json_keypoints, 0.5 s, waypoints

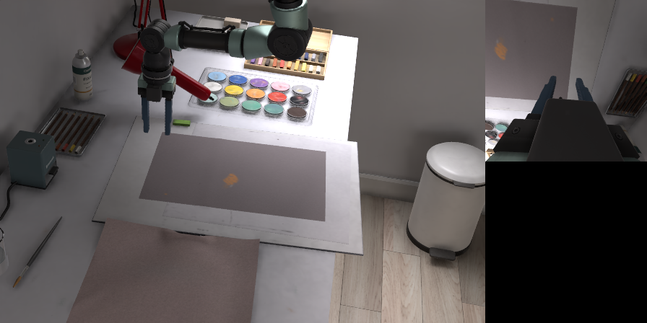R 171 -217 106, -1 0 -100, 75 -66 -1, 40. Camera 860 1009 1044, -50 -64 -59, -82 57 8
{"arm": {"points": [172.2, -217.9, 226.0, 148.8, -197.7, 106.2, 194.0, -237.1, 105.7]}}

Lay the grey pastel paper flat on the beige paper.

{"arm": {"points": [176.3, -218.2, 134.4, 152.9, -198.1, 14.6, 198.0, -237.4, 14.1]}}
